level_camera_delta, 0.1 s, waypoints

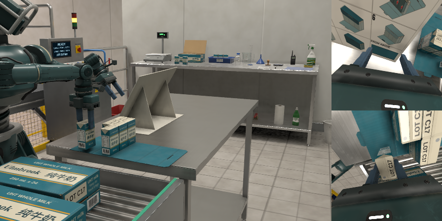R -311 366 1323, 1 100 0, 89 0 -46, 40. L -230 313 1672, 61 77 -19, -30 0 -95, 78. Base. Camera 471, 0 23 97, 100 0 0

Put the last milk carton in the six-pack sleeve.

R534504486500498500496 L500500500500500500500 B500500500
